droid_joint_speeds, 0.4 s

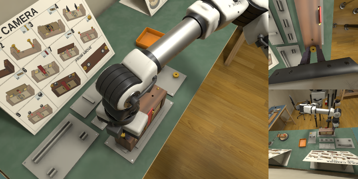R joints 13 113 -87 111 -68 84 161, 559 320 102, 0 0 -100, -90 -44 0, 20. Torso joints 555. Camera 381 416 636, 43 -31 -85, -58 -81 1

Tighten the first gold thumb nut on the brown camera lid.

[0.00, 0.01, -0.01, 0.00, 0.01, -0.01, 0.05, 0.87, 0.000]
